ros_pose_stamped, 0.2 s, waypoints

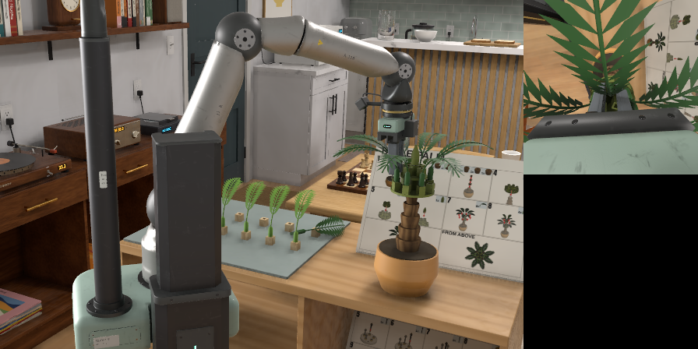R 10 -503 286, -4 -4 -100, 66 -75 0, 17. Base. Camera -1272 202 686, 92 -28 -28, -28 -96 2
pose: {position: {x: 0.0104, y: -0.5035, z: 0.2865}, orientation: {x: 0.935, y: 0.353, z: -0.025, w: 0.011}}
gripper: {position: 0.0166}
base: {forward: 0.0000, left: 0.0000, turn_left: 0.000}

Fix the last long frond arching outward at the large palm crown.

pose: {position: {x: 0.0104, y: -0.5035, z: 0.2995}, orientation: {x: 0.935, y: 0.353, z: -0.025, w: 0.011}}
base: {forward: -0.0001, left: 0.0000, turn_left: 0.000}
